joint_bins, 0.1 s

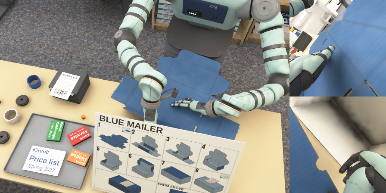R joints 90 26 -40 64 80 -106 69, 691 -45 818, -21 -3 -98, 96 16 -21, 25, tips 13 13 91, 13 66 91, 6 36 63. L joints 65 41 -31 91 117 -93 -23, 560 83 764, 4 -11 -99, 11 99 -10, 25, tips 47 -87 62, 22 -120 82, 5 -129 85. Torso joints 105. Base. Camera 1126 69 1717, -52 -17 -84, -34 94 2

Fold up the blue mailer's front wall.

128 128 128 128 128 128 128 80 128 128 128 128 128 128 128 128 128 128 128 128 128 128 128 128 75 128 128 128 128 128 128 127 128 129 128 128 128 128
